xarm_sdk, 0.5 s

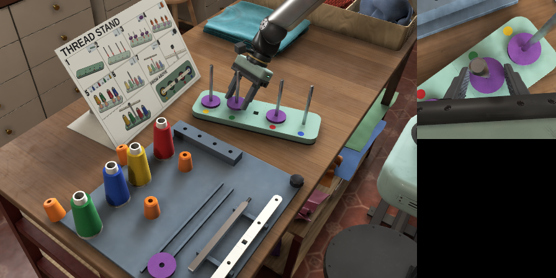R 571 169 54, 13 52 -84, 97 -25 0, 55. Base. Camera 97 969 762, 43 -60 -68, -81 -59 1
arm.set_servo_cartesian([570.8, 169.5, 54.4, -179.8, -32.6, 75.2])
arm.set_gripper_position(424)
base.move(0.0, 0.0, 0.0)

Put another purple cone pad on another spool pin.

arm.set_servo_cartesian([570.7, 170.0, 39.7, -179.9, -32.6, 75.2])
arm.set_gripper_position(347)
